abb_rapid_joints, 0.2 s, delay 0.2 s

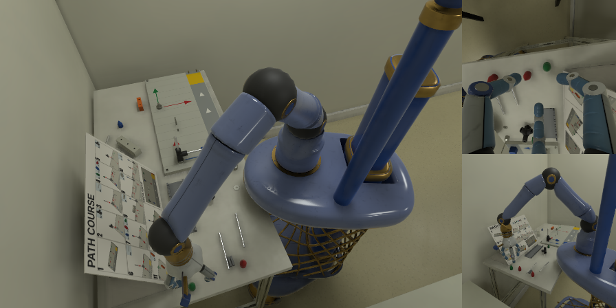R joints -58 39 -10 96 10 51 61, 357 369 93, -8 -5 -100, 95 -32 -6, 66, tips 0 -41 147, 35 21 147, -36 20 146. Torso joints 562. Base. Camera 238 611 868, 4 -64 -77, -100 -5 -1
MoveAbsJ [-57.7,38.9,-10.1,95.8,10.0,51.2,61.3], vmax, fine, tool0;
g_MoveTo 66.1;
Set_thumb [0.0,-41.1,146.5];
Set_index [35.5,20.6,146.7];
Set_middle [-35.7,20.3,146.4];
Set_torso [562.0];
Set_base [0.0,0.0,0.0];

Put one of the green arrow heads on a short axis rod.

MoveAbsJ [-57.0,42.8,-8.4,95.9,8.2,42.4,55.2], vmax, fine, tool0;
g_MoveTo 66.6;
Set_thumb [0.0,-41.3,146.5];
Set_index [36.1,20.6,147.0];
Set_middle [-36.1,20.4,146.5];
Set_base [0.0,0.1,0.0];
